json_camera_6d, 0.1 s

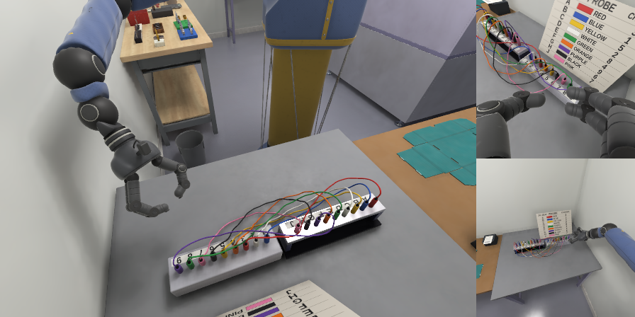R -161 110 526, 57 80 19, -58 55 -59, 32, tips 0 -28 159, 15 26 160, -15 27 160. Base. Camera 652, -5 -68 -73
{"arm": {"position": [-0.161, 0.110, 0.526], "rotation": [0.579, -0.227, -0.783, -0.584, 0.554, -0.593], "gripper": 0.032, "thumb": [0.000, -0.028, 0.159], "index": [0.015, 0.026, 0.160], "middle": [-0.015, 0.027, 0.160]}, "base": [0.000, 0.000, 0.000]}

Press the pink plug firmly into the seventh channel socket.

{"arm": {"position": [-0.172, 0.093, 0.541], "rotation": [0.402, -0.258, -0.879, -0.702, 0.530, -0.476], "gripper": 0.032, "thumb": [0.000, -0.028, 0.159], "index": [0.015, 0.026, 0.160], "middle": [-0.015, 0.027, 0.161]}, "base": [0.000, 0.000, 0.000]}
